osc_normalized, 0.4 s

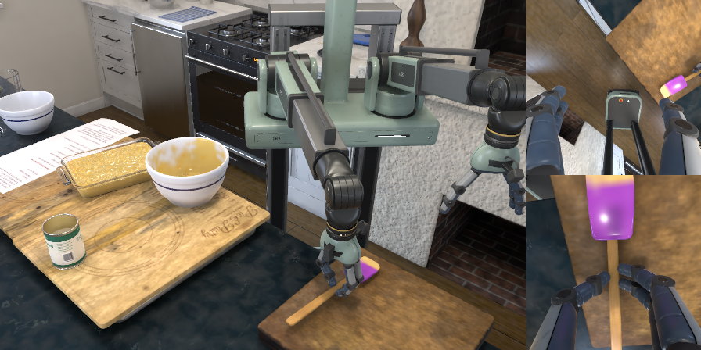R 710 -115 53, -4 4 -100, 75 67 0, 9, tips 0 -13 145, 12 14 146, -12 14 146. L 683 170 230, 0 0 -100, 0 -100 0, 126, tips 0 75 145, 12 -74 147, -12 -74 147. Camera 1475 -315 805, -85 4 -52, 5 100 0

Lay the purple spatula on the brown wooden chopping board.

[-0.004, 0.011, -0.057, 0.000, 0.000, 0.000, 1.00, 0.000, 0.000, 0.000, 0.000, 0.000, 0.000, 0.000, 0.000, 0.000, 0.000, 0.000, 0.000, 0.000, 0.000, 0.000, -1.00, 0.000, 0.000, 0.000, 0.000, 0.000, 0.000, 0.000, 0.000, 0.000]
